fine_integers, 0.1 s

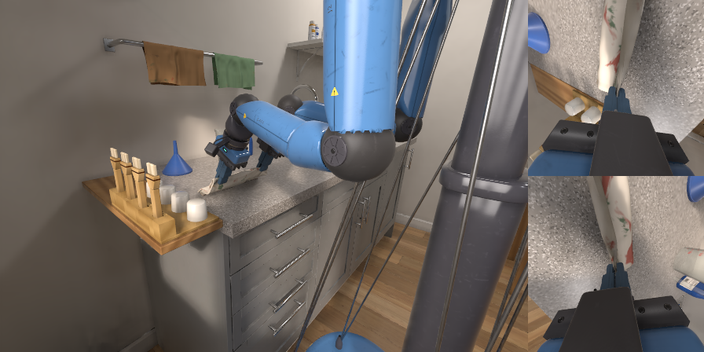R 442 -25 972, 48 1 -88, 88 1 48, 5. L 440 152 972, 48 1 -88, -88 -1 -48, 4. Base. Camera -110 573 1199, 64 -70 -31, -74 -68 1
44243,-2480,97247,19322,19588,4971,541,43993,15235,97204,-19589,19274,-4890,429,0,0,0

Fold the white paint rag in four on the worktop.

42661,-2422,96208,19041,19325,5343,324,42422,15247,96133,-19325,19013,-5264,282,4,9,3
